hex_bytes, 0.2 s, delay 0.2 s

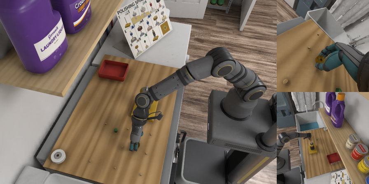R 13 871 434, 0 100 0, -38 0 -92, 25, tips 13 21 104, 20 57 105, 5 58 105. Base. Camera 902, 2 76 64, 100 -3 0

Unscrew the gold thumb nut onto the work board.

800800800800800800E1C800800800800800800800800800800800800
